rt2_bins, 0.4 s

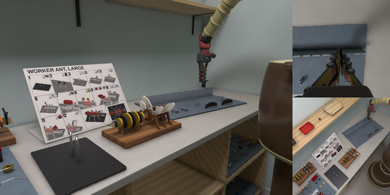R 768 -53 129, 0 0 -100, 18 -98 0, 5. Base. Camera -431 849 338, 90 -36 -23, -37 -93 0

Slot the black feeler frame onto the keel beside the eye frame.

0 105 151 151 128 128 128 255 128 128 128
